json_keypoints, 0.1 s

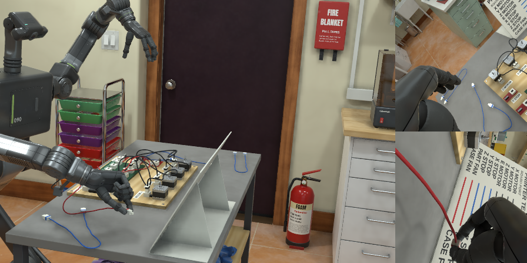R 772 -300 924, 82 -15 -55, 19 98 2, 0, tips 15 36 124, 16 57 126, 7 44 69, -10 41 61, -21 41 55. L 406 267 1261, 0 0 -100, -100 0 0, 96, tips 15 12 123, 21 -106 124, 4 -106 125, -13 -107 122, -28 -104 102. Base. Camera 1554 -1401 1498, -45 86 -25, 88 47 5
{"right": {"points": [674.1, -282.0, 990.5, 770.5, -309.6, 923.8, 774.3, -290.0, 924.2], "thumb": [15.0, 35.6, 124.3], "index": [15.9, 57.2, 125.6], "middle": [6.6, 43.6, 68.8], "ring": [-9.7, 40.9, 60.9], "little": [-21.5, 40.6, 54.9]}, "left": {"points": [406.2, 267.6, 1381.0, 348.2, 267.3, 1261.0, 464.2, 267.4, 1261.0], "thumb": [15.0, 12.0, 123.1], "index": [21.1, -105.7, 124.2], "middle": [4.0, -106.2, 125.3], "ring": [-12.5, -106.9, 121.5], "little": [-28.1, -104.4, 102.2]}, "base": [0.0, 0.0, 0.000]}

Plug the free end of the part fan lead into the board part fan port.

{"right": {"points": [655.2, -288.0, 1008.4, 753.5, -309.6, 942.3, 757.9, -290.3, 945.6], "thumb": [15.2, 39.9, 123.5], "index": [16.1, 53.5, 124.6], "middle": [6.5, 43.5, 69.1], "ring": [-9.7, 41.1, 60.9], "little": [-21.2, 40.6, 54.7]}, "left": {"points": [405.9, 267.7, 1381.0, 348.0, 267.3, 1260.9, 464.0, 267.4, 1261.0]}, "base": [0.1, 0.0, 0.000]}
